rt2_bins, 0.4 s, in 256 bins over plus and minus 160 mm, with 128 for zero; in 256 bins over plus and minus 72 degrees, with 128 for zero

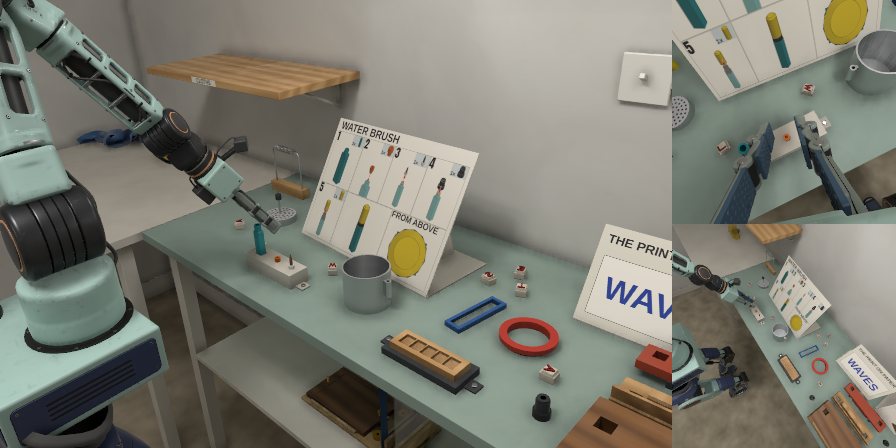R 466 107 140, 58 -16 -80, -26 -97 1, 31. Base. Camera -188 -777 638, 63 65 -43, 70 -72 -7

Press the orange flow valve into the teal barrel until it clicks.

0 137 131 85 128 128 128 198 128 128 128
